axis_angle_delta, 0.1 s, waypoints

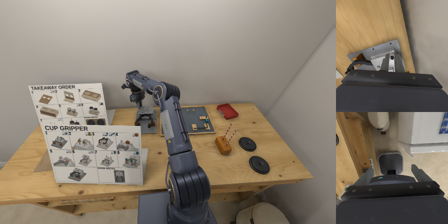R 373 -49 254, 0 0 -100, 0 -100 0, 110. L -147 766 82, 0 0 -100, 45 89 0, 14. Base. Head 84 45. Camera -21 83 686, 8 70 -71, 99 -11 0

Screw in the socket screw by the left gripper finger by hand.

right position: 0.1 -0.1 0.0; rotation: 0.94 -0.26 0.22 0.1
left position: 0.0 0.0 0.0; rotation: -0.63 0.18 -0.75 0.6; gripper: 1.0
base: 0.0 0.0 0.0
head: -0.3 0.1
